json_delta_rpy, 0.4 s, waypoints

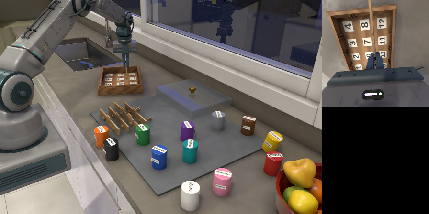R 619 365 96, 3 5 -100, 90 -44 0, 4. Base. Camera 12 -847 563, 49 74 -46, 83 -56 0

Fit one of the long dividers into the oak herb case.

{"arm": {"position": {"x": -0.2, "y": -0.3, "z": -12.5}, "rotation": {"roll": -0.1, "pitch": 0.0, "yaw": 1.2}, "grip": 0.00}}
